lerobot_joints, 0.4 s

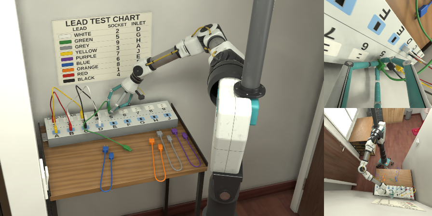R joints 37 81 -69 79 105 -24 -44, 528 -660 888, 56 10 -82, 72 43 54, 13, tips 0 -5 194, 16 7 198, -16 7 198. Torso joints 518. Base. Camera 100 1110 2116, 9 -83 -56, -99 -12 3
{"j1.pos": 36.5, "j2.pos": 80.9, "j3.pos": -69.1, "j4.pos": 79.4, "j5.pos": 105.5, "j6.pos": -24.1, "j7.pos": -43.6, "grip.pos": 8, "thumb_x.pos": 0.0, "thumb_y.pos": -4.6, "thumb_z.pos": 193.9, "index_x.pos": 16.1, "index_y.pos": 6.7, "index_z.pos": 197.7, "middle_x.pos": -15.7, "middle_y.pos": 7.0, "middle_z.pos": 197.9, "t1.pos": 518.3, "forward.pos": 0.0, "left.pos": 0.0, "turn_left.pos": 0.0}

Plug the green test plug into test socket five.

{"j1.pos": 35.7, "j2.pos": 78.6, "j3.pos": -68.8, "j4.pos": 76.6, "j5.pos": 106.7, "j6.pos": -24.1, "j7.pos": -45.8, "grip.pos": 8, "thumb_x.pos": 0.0, "thumb_y.pos": 5.8, "thumb_z.pos": 189.3, "index_x.pos": -15.0, "index_y.pos": -8.7, "index_z.pos": 183.7, "middle_x.pos": 15.4, "middle_y.pos": -8.6, "middle_z.pos": 183.9, "t1.pos": 517.9, "forward.pos": -0.1, "left.pos": -0.1, "turn_left.pos": 0.0}
